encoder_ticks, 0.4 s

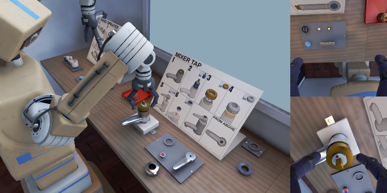R joints 142 19 -131 105 -57 38 -163, 397 -214 113, 0 0 -100, 89 -46 0, 64, tips 0 -41 146, 0 40 147. L joints 154 1 -126 75 -84 66 -123, 382 148 271, 0 0 -100, 0 -100 0, 126, tips 0 75 146, 0 -74 147. Torso joints 381. Base. Camera -17 -727 677, 50 61 -62, 77 -64 0
3666,2265,553,3240,1401,2485,198,64,0,-41,146,0,40,147,3805,2058,617,2905,1097,2798,652,126,0,75,146,0,-74,147,381,0,0,2048

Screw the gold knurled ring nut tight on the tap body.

3666,2266,553,3240,1401,2484,201,54,0,-36,146,0,35,147,3805,2058,617,2905,1097,2798,652,126,0,75,146,0,-74,147,381,0,0,2048
